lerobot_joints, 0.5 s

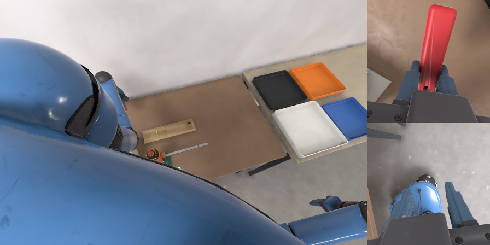R joints 42 -2 114 1 -106 -11, 351 -451 1004, 9 -6 -99, -50 -86 0, 50. L joints 57 17 82 0 -99 25, 329 604 960, -1 0 -100, 99 -13 -1, 29. Torso joints 840. Base. Camera 84 32 1746, 39 23 -89, 51 -86 0
{"right_j1.pos": 41.6, "right_j2.pos": -1.5, "right_j3.pos": 113.7, "right_j4.pos": 0.9, "right_j5.pos": -106.2, "right_j6.pos": -11.1, "right_grip.pos": 53, "left_j1.pos": 57.2, "left_j2.pos": 17.1, "left_j3.pos": 82.0, "left_j4.pos": -0.3, "left_j5.pos": -99.2, "left_j6.pos": 25.2, "left_grip.pos": 31, "t1.pos": 840.5, "forward.pos": 0.0, "left.pos": 0.0, "turn_left.pos": 0.0}

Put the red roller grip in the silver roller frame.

{"right_j1.pos": 41.6, "right_j2.pos": -1.6, "right_j3.pos": 113.8, "right_j4.pos": 1.0, "right_j5.pos": -106.2, "right_j6.pos": -11.2, "right_grip.pos": 53, "left_j1.pos": 47.1, "left_j2.pos": 15.2, "left_j3.pos": 85.4, "left_j4.pos": -0.1, "left_j5.pos": -100.7, "left_j6.pos": 20.3, "left_grip.pos": 0, "t1.pos": 840.5, "forward.pos": 0.0, "left.pos": 0.0, "turn_left.pos": 0.0}
